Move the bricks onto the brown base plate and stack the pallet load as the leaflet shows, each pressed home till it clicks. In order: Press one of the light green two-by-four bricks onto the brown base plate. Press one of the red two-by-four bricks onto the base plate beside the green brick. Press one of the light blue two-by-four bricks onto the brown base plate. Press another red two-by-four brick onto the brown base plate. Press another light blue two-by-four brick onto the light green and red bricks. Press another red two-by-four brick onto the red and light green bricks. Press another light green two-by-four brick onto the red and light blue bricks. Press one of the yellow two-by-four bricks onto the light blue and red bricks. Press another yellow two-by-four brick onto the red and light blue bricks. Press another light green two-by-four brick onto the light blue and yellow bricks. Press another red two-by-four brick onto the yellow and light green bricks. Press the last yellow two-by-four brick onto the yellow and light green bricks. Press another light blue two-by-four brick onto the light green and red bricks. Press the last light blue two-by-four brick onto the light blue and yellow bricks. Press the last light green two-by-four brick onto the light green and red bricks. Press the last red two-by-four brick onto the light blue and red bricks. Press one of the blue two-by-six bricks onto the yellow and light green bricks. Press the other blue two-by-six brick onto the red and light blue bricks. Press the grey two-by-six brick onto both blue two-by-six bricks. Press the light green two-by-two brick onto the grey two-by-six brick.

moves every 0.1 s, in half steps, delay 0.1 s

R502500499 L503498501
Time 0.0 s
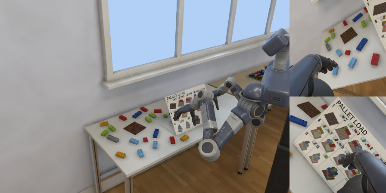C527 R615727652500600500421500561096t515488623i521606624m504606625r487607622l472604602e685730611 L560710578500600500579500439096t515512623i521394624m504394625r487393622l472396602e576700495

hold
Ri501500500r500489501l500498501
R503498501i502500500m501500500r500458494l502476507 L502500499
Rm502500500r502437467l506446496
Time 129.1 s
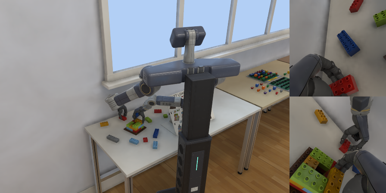C527 R486767671500600500421500562060t516509624i524584626m507584626r490543556l478542551e586721646 L452779703501600500442500418026t515475624i524435625m507433625r490460560l479461555e450697615

R505486497t500498500i500504500m500504500 Lr500499497l500499498
R504468499t500491500i500508500m500508500r500499502l500499501
R497464503t500488500i500511500m500511500r500500504l501498505
R487476509t500492500i500506500m500506500r500499504l500499504 Lr499499499l500499499
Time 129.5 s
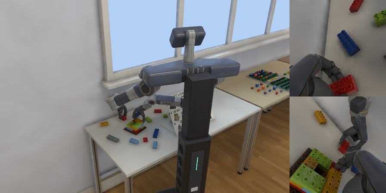C527 R487763671500600500421500562074t516503625i524592626m507591626r490542557l478541551e585721646 L452779703500600500442500418026t515475624i524435625m507433625r491459557l479459552e449697615

R474490520r500497504l501498504
R457498534t499501500r500498504l501499504
R458504532r500499505l501499504 Lr500499499l500500499
R476510518
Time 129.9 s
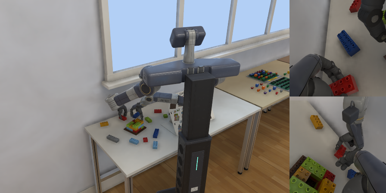C527 R479761676501600500421500562083t515497624i524595626m507595626r490540563l479539557e577715650 L452779703500600500442500418026t515475624i524435625m507433625r490458557l478458552e449697615

R492518506
R500522500
R504526499
R507534498t502503501
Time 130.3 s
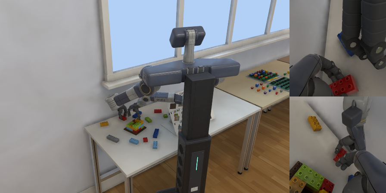C527 R476764678500600500421500562085t512495624i524595626m507595626r490540566l479539559e575714651 L452779703500600500442500418026t515475624i524435625m507433625r490458556l478458551e449697615

R507536498t504505501
R511536497
Rt506508502
Rt507509502
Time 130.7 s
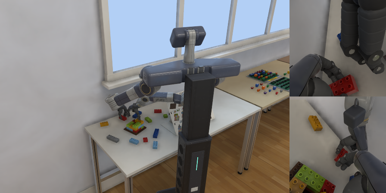C527 R475765678502600499421502561087t511493623i524595626m507595626r490540566l479539559e574713651 L452779703501600500442500418026t515475624i524435625m507433625r490458556l478458551e450697615

Rt508510502
R514536496t508511502
R512540495t509512502
R512542495t509513502
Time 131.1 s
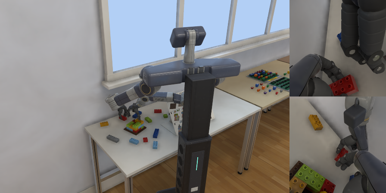C527 R475765678502600498421503561087t513494623i524595626m507595626r490540566l479539559e573713651 L452779703500600500442500418026t515475624i524435625m507433625r490458556l478458551e450697615

Rt509514502
Rt509515502
Rt509516502
Rt510517502
R513524497
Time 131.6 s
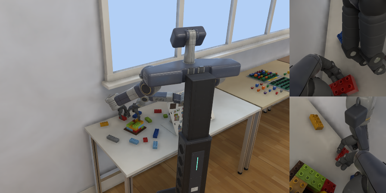C527 R476765678503600498421504561086t513494623i524595626m507595626r490540566l479539559e573712651 L452779703500600500442500418026t515475624i524435625m507433625r490458556l478458551e450697615

R513496497t510518502
R521474485t509517502 L504490487
R537460463t502505501e549530489 L509474459
R558454440t495491500e559534481 L518464428502496501500
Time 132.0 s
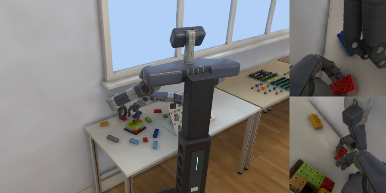C527 R479762676502600499421502561070t522511626i524595626m507595626r490540566l479539559e579717650 L452778701500600500442500418026t515475624i524435625m507433625r490458556l478458551e447696609

R573456425t493488499 L529462404502494501500e466486393
R575464424 L540456401500494500500e471476394
R569476430t497496499 L550446412498494499500e476466406
R560490440 L554444419498494499500e482462416
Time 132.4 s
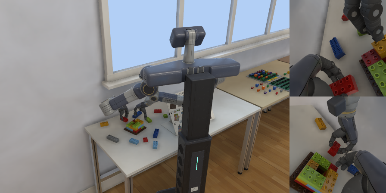C527 R492754663500600500421499562080t516500625i524595626m507595626r490540566l479539559e589723644 L457770684500600501445500416026t515475624i524435625m507433625r490458556l478458551e441693590

R551500452 L556450418499496498500e489462422
R535502464 L551472429499496498500
R517500482 L536504452
L519524476
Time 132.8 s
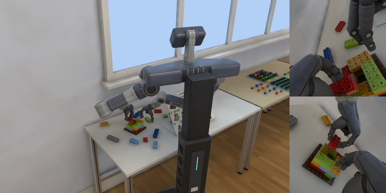C527 R502752652500600500421500562082t515499625i524595626m507595626r490540566l479539559e597728635 L468760666500600501449500414026t515475624i524435625m507433625r490458556l478458551e439685573

L508524492
L502514499
hold
hold
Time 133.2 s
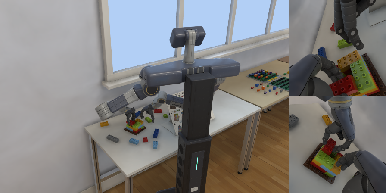C527 R502753652500600500421500562082t515499625i524595626m507595626r490540566l479539559e598728635 L470765663501600500449500414026t515475624i524435625m507433625r490458556l478458551e440688571

hold
hold
hold
R501502498 L500500500
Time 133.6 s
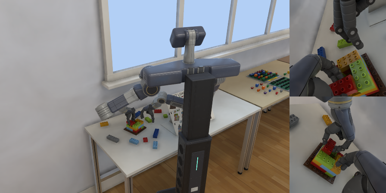C527 R503753651500600500421500562082t515499625i524595626m507595626r490540566l479539559e598728635 L470765663501600500449500414026t515475624i524435625m507433625r490458556l478458551e440688571

Lt505466487m498517493r500499500
hold
hold
L502504499500502500500
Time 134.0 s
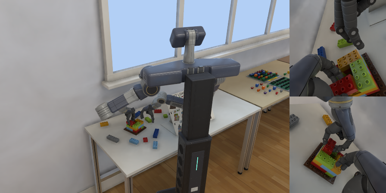C527 R502753651500600500421500562082t515499625i524595626m507595626r490540566l479539559e598728635 L470765663501600500449500414026t517475624i524435625m506433625r490457556l478458551e440688571

L503510497500506500500
L503512497
L503512497
hold
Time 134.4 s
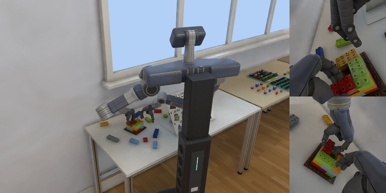C527 R502753651500600500421500562082t515499625i524595626m507595626r490540566l479539559e598728635 L470767663501600500447500415026t517475624i524435625m506434625r490457556l478458551e441689571

Lt502466487
hold
hold
R502498501 L501504496499506502500
